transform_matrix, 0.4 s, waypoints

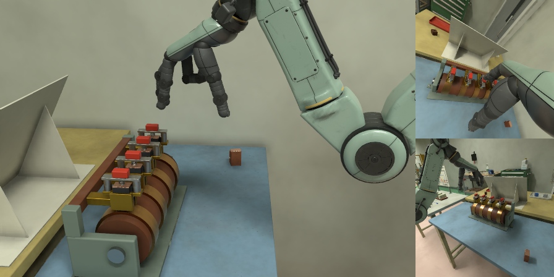R 619 -130 1121, 0 0 -100, 91 -42 0, 115, tips 19 -13 147, 30 120 151, 8 126 150, -13 48 80. Base. Camera 528 546 1332, 8 -92 -38, -100 -8 -1
matrix: 0.422 0.907 -0.003 0.619 0.907 -0.422 0.000 -0.130 -0.001 -0.003 -1.000 1.121; gripper: 0.115; thumb: 0.019 -0.013 0.147; index: 0.030 0.120 0.151; middle: 0.008 0.126 0.150; ring: -0.013 0.048 0.080
base: 0.000 0.000 0.000

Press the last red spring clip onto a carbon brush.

done
